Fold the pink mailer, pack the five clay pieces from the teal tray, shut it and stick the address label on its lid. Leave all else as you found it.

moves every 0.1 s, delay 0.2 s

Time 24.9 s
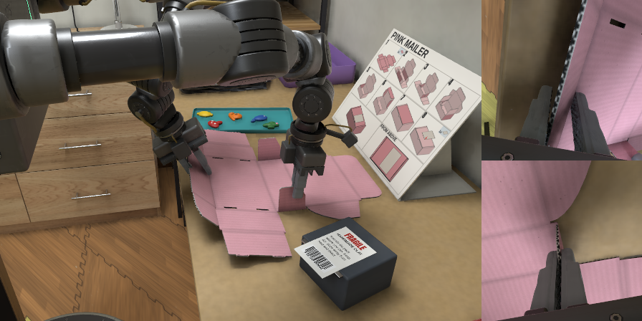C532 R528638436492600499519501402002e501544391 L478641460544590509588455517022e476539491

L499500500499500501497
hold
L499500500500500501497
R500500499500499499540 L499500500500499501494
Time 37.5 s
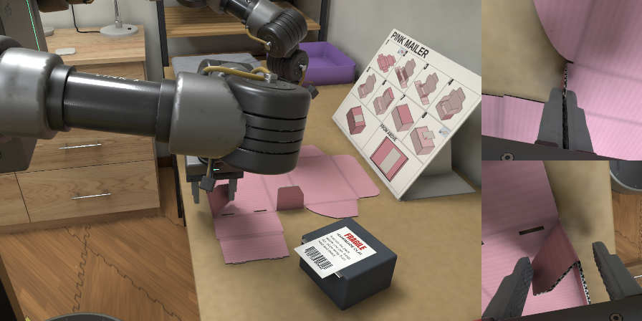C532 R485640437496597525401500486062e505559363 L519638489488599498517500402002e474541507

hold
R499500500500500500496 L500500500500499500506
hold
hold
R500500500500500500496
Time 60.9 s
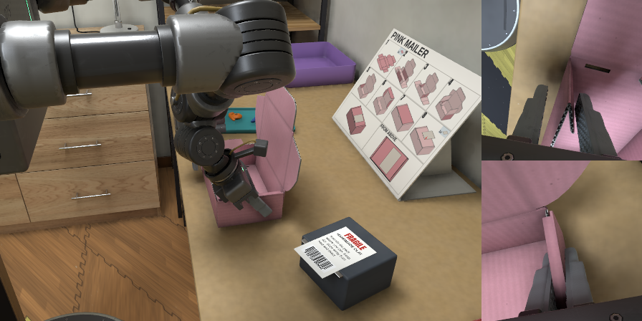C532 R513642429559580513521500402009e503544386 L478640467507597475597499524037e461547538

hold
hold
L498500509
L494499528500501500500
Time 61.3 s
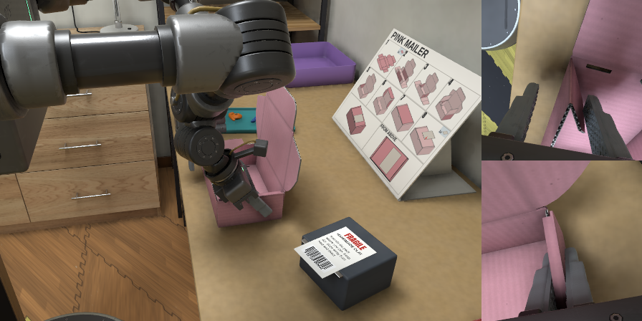C532 R513642429559580513521500402009e503544386 L478640467507596474597500525048e460547539

L494498543501507498500
Re500503500 L498497545501520495500e473490532
L505497540501532491500e476489526
Re499503500 L510498531502539489500e481490519
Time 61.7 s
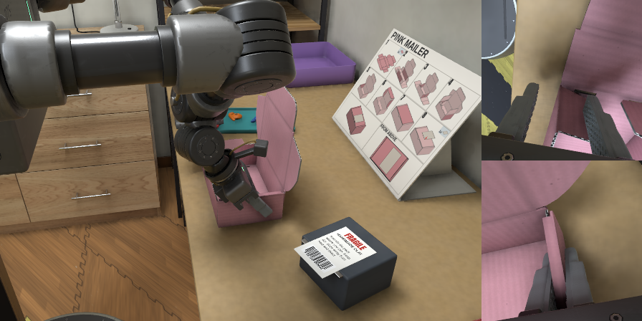C532 R513642429559580513521500402009e503544386 L476639479507597475598498518048e454547547

L511498526502542488500e486492514
L512497525502543488500e488491512
L512498525502543487500e489493509
L512498525502543487500e490490509
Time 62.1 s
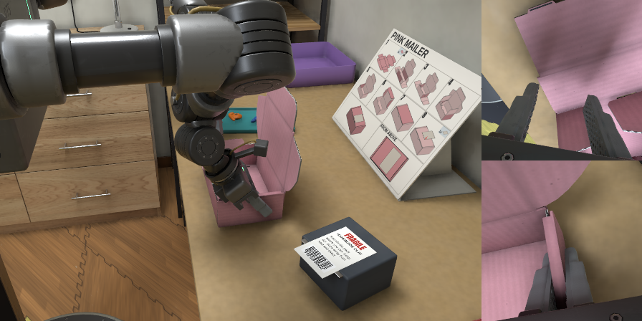C532 R513642429559580513521500402009e503544386 L480638492507596473591483463048e446543556

L512498525502543487500
R500503498501500501500 L512498524502543488500
R500503498502500501500 L510505521502537490500
R500503498502500501500 L507520513501523493500
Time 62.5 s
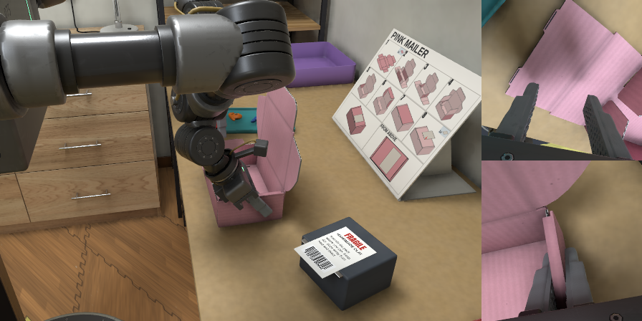C532 R513642429559580513521500402009e503545386 L485637503507595470549471418048e442539559

R500503499502500501500 L504526503500511496500
L502517494
R500503499 L503501490
L502488491501499498500
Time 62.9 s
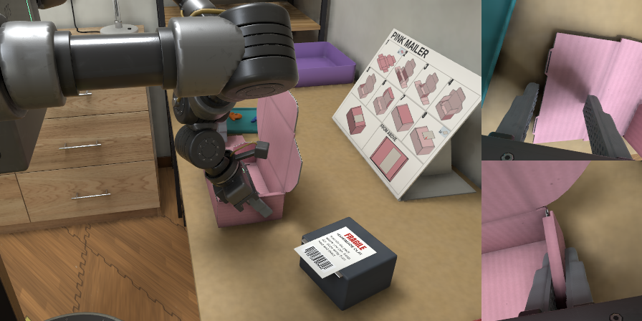C532 R513642428559580515521504402009e503545383 L487644507506595469520469407048e442542559

L503480492501499497500
L503477490501499495500
L504475486501498493500e496483503
L504471481501496490500
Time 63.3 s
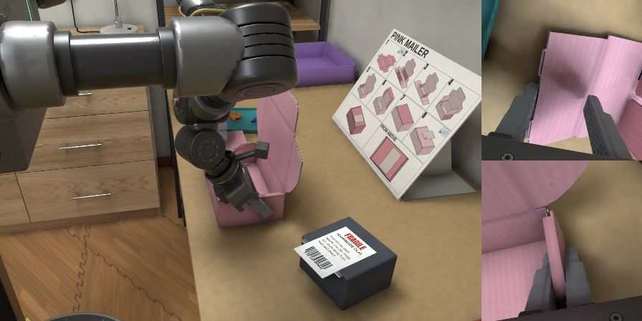C532 R513642428559580515521503402009e503545383 L488639504509595471520470407048e442540559

R500504501 L506469475502496488500
R500504501500501501500 L507470470502496487500
R500505501499501500500 L508473464502496488500
R500506501498501500500 L510476458502496490500
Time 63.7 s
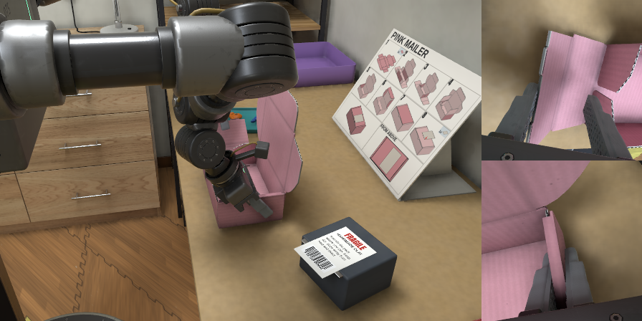C532 R513642428559580515521503402009e503545383 L489628496524594475519470407048e442534559

L511482454501497491500e532485464
L512490451501498493500
L512499450501498494500
L511507450501498495500
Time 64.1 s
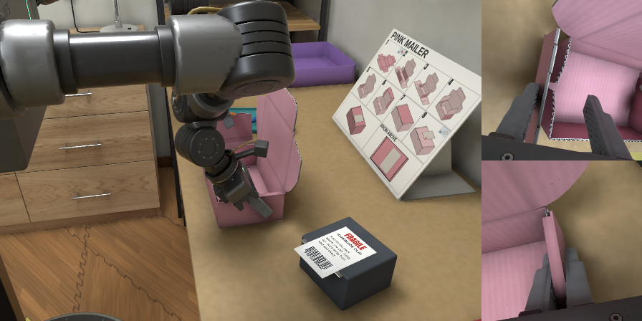C532 R513642428559580513521500402009e503545385 L493619479539589478520469407048e451528549

L509510459500499496500
R500506501499500500500 L506506477500499497500
hold
hold
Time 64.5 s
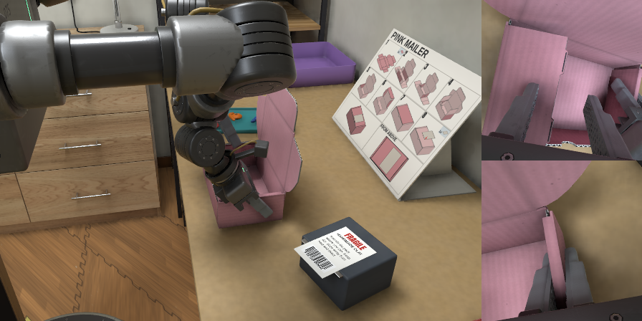C532 R513642428559580513521500402009e503545385 L496621461545587481520469407048e464529530

hold
hold
L501482509501500500500
L500465520502500498500e485464514
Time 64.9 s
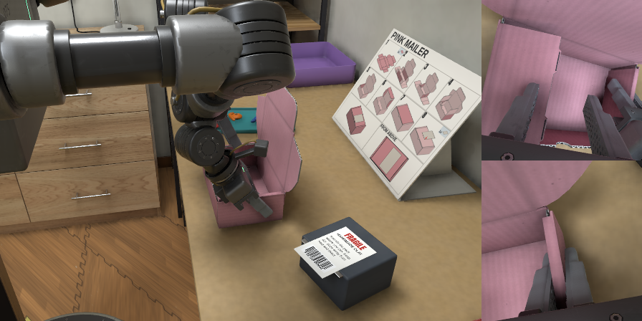C532 R513642428559580512521500402009e503545385 L497621461546587481520469407048e466529528

L500468540504499495500e477470528
L500483558506497492500e470489543
L501494569507497491500e464502550
L500496572507497491500e458507552
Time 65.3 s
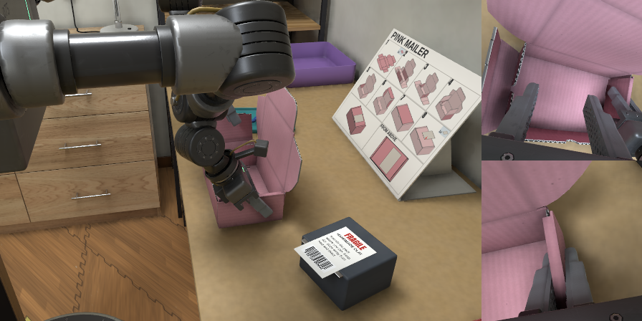C532 R513642428559580512521500402009e503545386 L496610472550585485519472406048e460519534

L497502569506497493500e451516555
L495509566505498494500e445525554
L494523556e446533546
L494535543
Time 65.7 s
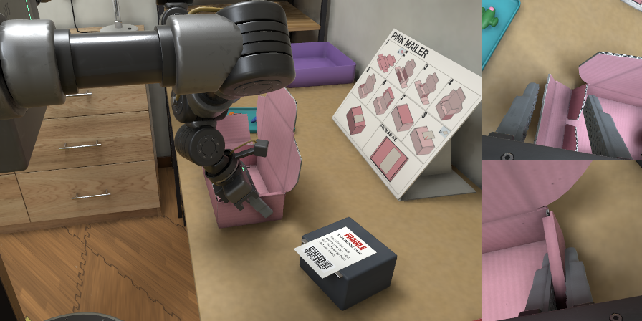C532 R513642428559580512521499402009e503545386 L495610500560579494520478405048e443523556

L497541519
L501539498
L504534484
L505527480
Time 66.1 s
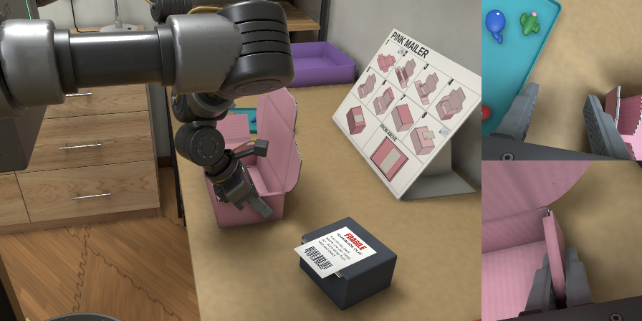C532 R513642428559580512521499402009e503545385 L493623515562578496520479404048e427537570

L506514476e526509484
L507501472e531498480
L507492471e533488476
L507488471
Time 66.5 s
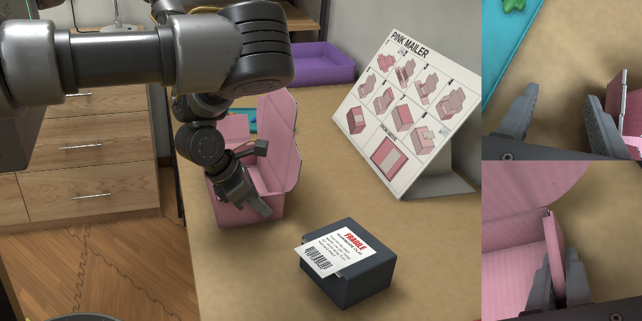C532 R513642428559580512521499402009e503545386 L495632506562578496520479404048e435546565

L507489471499500500500
L508492470498500499500
L508498470497500499500
L508503470496500500500
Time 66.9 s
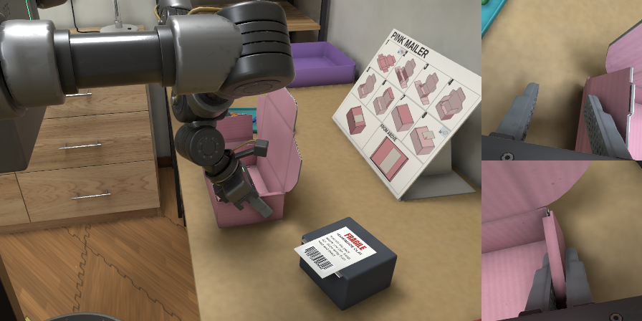C532 R513642428559580512521499402009e503545386 L498628494563578495520478404048e447541555

L507511472
L506518477501500501500
L504522483508500502500e530506458
L502525491514500504500e533503448
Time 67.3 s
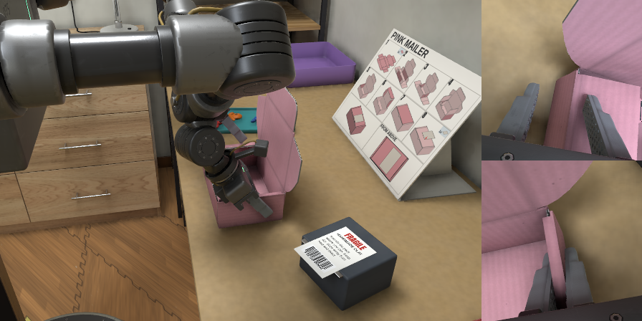C532 R513642428559580512521499402009e503545385 L500630482563577493520475405047e456543545

L502525498517500504500e530503445
L502522502517500504500
L501514503511500503500
hold
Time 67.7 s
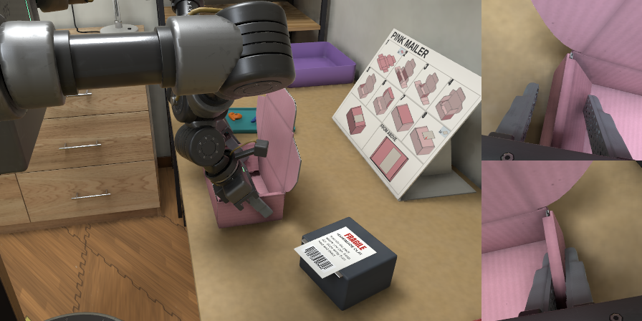C532 R513642428559580512521500402009e503545386 L501638478560579507521492402048e467545527

hold
L501502502501500500500
hold
hold
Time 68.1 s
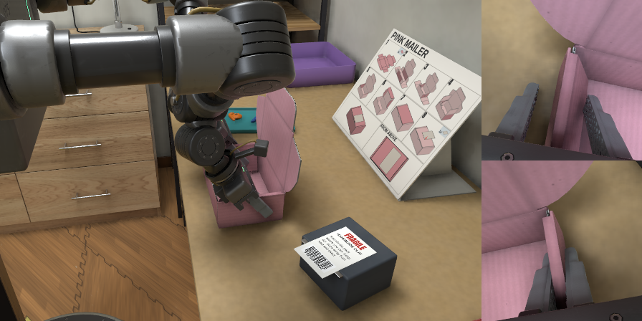C532 R513642428559580512521499402009e503545386 L501641479559580512521499402048e470546519

L501501501500500500460
hold
hold
hold
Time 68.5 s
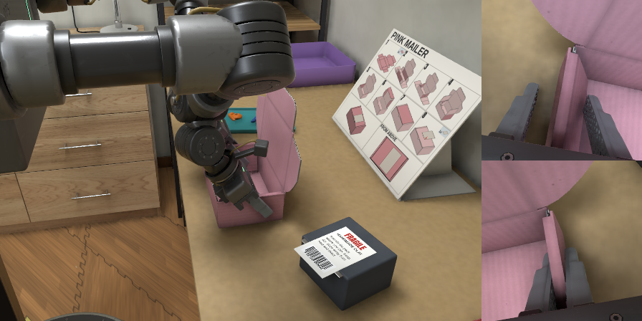C532 R513642428559580512521499402009e503545386 L501641479559580512520499402047e471546519

hold
R500506499500500500500 L500502502501500501500
hold
hold
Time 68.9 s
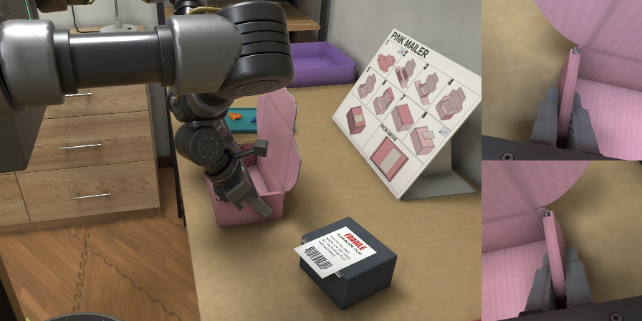C532 R513642428559580512521500402009e503545385 L501640480560579512521499402009e470546520

L501503499500500501497
hold
hold
hold
hold
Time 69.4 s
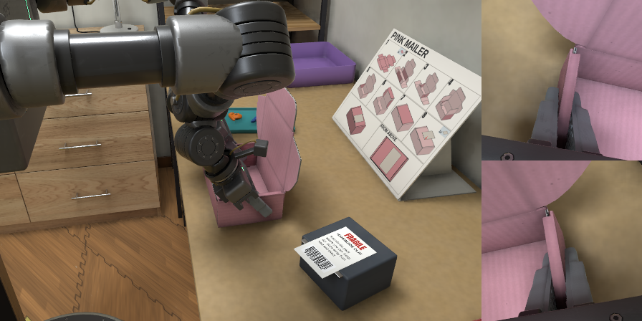C532 R513642428559580513521500402009e503545385 L501640480559580513521500402009e471546518

hold
L501507499
L501511500
L501516500
L501519500
L501519500
L501516500499500501505
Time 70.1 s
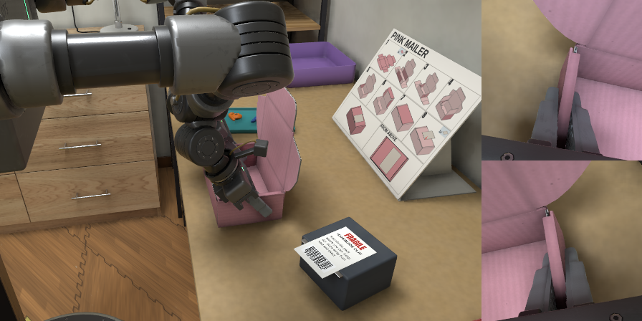C532 R513642428559580513521500402009e503545385 L501641480559579513521500402009e470546519

hold
L501515500
L501514500500500499500
hold
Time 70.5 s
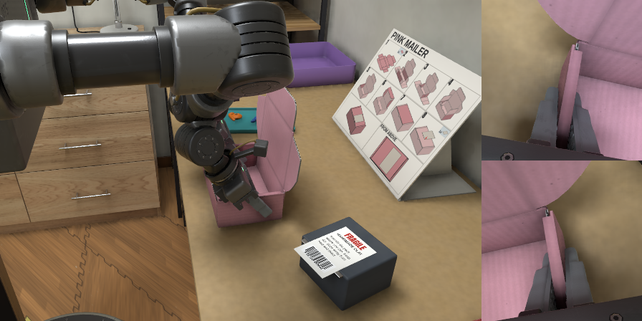C532 R513642428559580513521500402009e503545385 L501642480558580512521500402010e470547520

hold
hold
R501506499
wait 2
L502505500500500499526
L502499500
L502497500
hold
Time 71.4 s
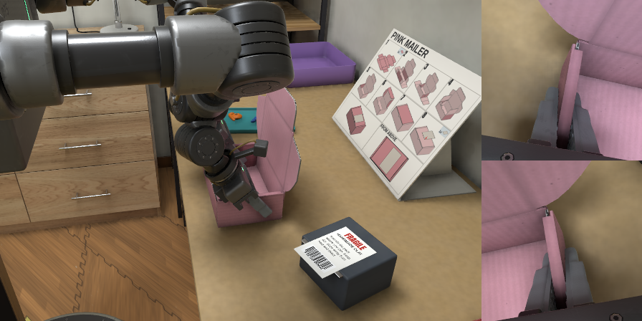C532 R513642428559580513521500402009e503545385 L501642480558581512521500402009e470547520

hold
hold
hold
hold
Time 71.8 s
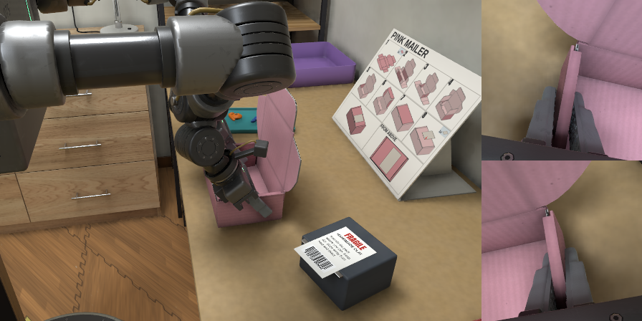C532 R513642428559580513520501402009e503545385 L501641480558581512521500402022e470546519

hold
hold
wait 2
L501502500
hold
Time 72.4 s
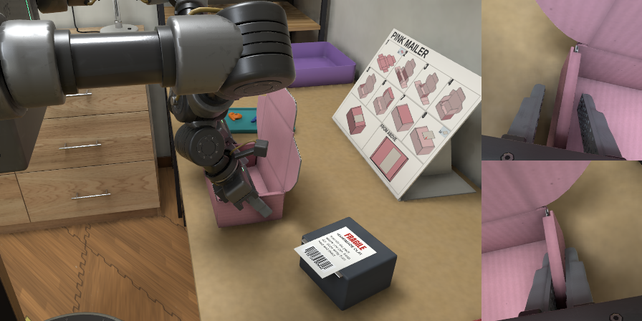C532 R513642428559580513521500402009e503545385 L501641480559580512521500402035e470547519

L501501500
hold
hold
R500506500500500500529 L501501500500500500512
hold
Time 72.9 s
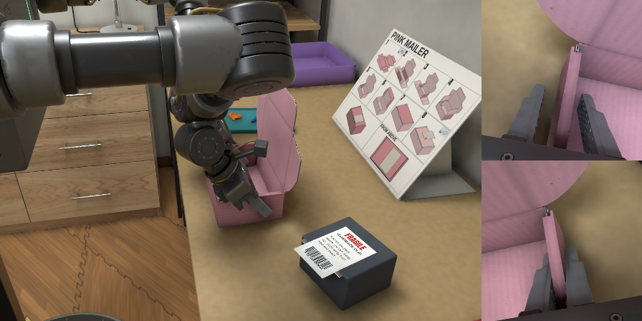C532 R513642428559580513521500402009e503545385 L501642480559580512521500402035e470547519

L501501500
hold
hold
hold
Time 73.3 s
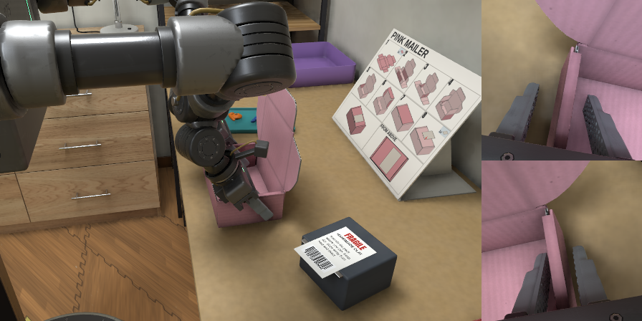C532 R513642428558580513521500402032e503545385 L501642480559580512521500402047e470547519

hold
R501504500500500498500
R499494499500500500500e500492503 L497490500500500502500
R494477497499500503500e500476500 L492472500499500506500
R491460495498500506500e500460493 L487460505498499510500
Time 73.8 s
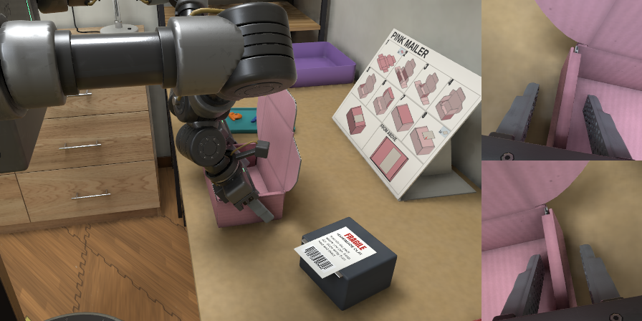C532 R513643428557581512521500402038e503545385 L501642480559580512521500402047e470547519

R489454493498500508500 L481461514496498514500
R491453489498500509500 L478470525495497516500
R495453483498500510500 L478482535495495517500
R499452479497500512500 L479490541495494518500
